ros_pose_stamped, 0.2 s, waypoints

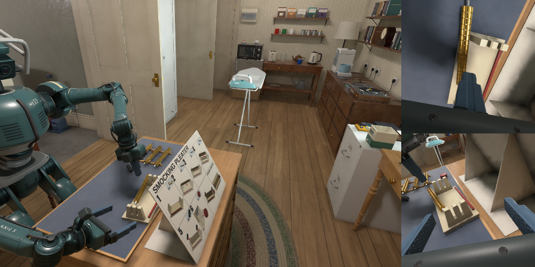R 662 -160 958, 27 92 -28, 96 -29 0, 110. L 589 63 960, 20 2 -98, 97 10 20, 0. Base. Camera 1064 -587 1534, -27 85 -45, 95 32 2
right_pose: {position: {x: 0.6625, y: -0.1599, z: 0.9583}, orientation: {x: -0.641, y: -0.476, z: -0.482, w: 0.360}}
right_gripper: {position: 0.1100}
left_pose: {position: {x: 0.5889, y: 0.0629, z: 0.9603}, orientation: {x: 0.667, y: 0.738, z: 0.076, w: 0.066}}
left_gripper: {position: 0.0000}
base: {forward: 0.0000, left: 0.0000, turn_left: 0.000}

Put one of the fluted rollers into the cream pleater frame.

right_pose: {position: {x: 0.6629, y: -0.1591, z: 0.9591}, orientation: {x: -0.641, y: -0.474, z: -0.485, w: 0.360}}
left_pose: {position: {x: 0.5905, y: 0.0740, z: 0.9403}, orientation: {x: 0.663, y: 0.744, z: 0.066, w: 0.055}}
left_gripper: {position: 0.0184}
base: {forward: 0.0000, left: 0.0010, turn_left: 0.000}
